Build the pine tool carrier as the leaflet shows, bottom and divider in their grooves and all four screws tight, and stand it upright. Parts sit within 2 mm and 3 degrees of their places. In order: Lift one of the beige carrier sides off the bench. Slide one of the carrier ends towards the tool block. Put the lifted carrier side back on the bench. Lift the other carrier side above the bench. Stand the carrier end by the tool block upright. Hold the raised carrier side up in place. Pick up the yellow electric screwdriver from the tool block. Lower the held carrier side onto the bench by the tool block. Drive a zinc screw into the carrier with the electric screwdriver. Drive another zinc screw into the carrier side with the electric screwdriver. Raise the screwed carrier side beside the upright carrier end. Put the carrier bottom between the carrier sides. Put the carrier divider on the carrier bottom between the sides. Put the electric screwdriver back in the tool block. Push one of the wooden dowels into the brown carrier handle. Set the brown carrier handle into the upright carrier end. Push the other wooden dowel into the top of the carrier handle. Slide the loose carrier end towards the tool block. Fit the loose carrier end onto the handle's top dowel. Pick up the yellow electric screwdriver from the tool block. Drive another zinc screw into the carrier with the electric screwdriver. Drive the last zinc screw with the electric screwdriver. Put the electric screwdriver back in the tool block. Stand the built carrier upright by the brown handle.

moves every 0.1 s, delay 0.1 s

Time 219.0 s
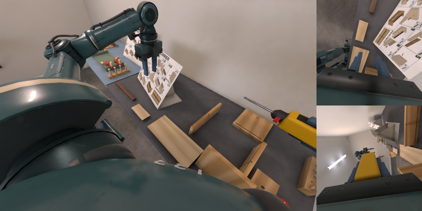C546 R589562294438500578500600500042e622548175 L489573372499600498568502574040e425540341 E542546

E400489
E375487
E363486
E367486
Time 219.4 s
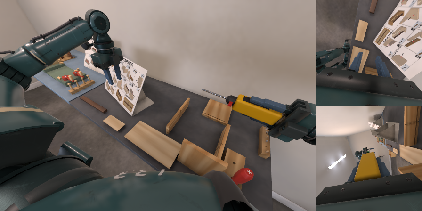C543 R556563323411500546500600500042e635549229 L433574354500600498532502595040e387541300 E518543

E386488
E418491
hold
hold
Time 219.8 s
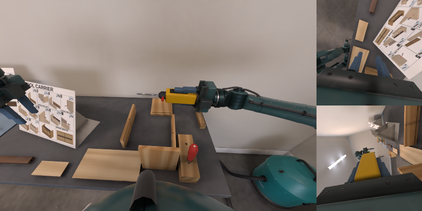C540 R508564337400500501500600500042e621550288 L385575309501600498486502599040e368542240 E491540

hold
hold
hold
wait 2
R501499501501499499500
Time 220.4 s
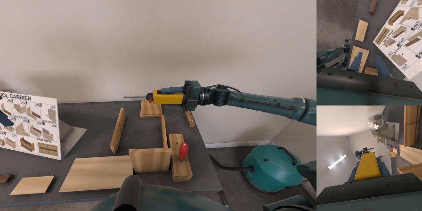C540 R503564337400500497500600500042e619550293 L381575304501600498481502598040e368542235 E489540

R502500501502498498500
R503501503504496497500
R505503505505495496500
R508503506507493494500
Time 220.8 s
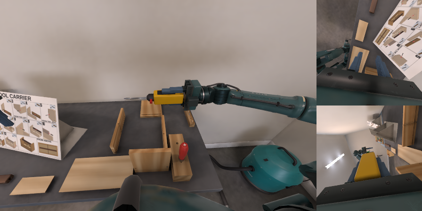C540 R505565338400504493503600505042e618549295 L381575304501600498481502598040e368542235 E489540

R510503506509492492500
R511503508510491491500
R511504508510491491500
R510505510509490491500
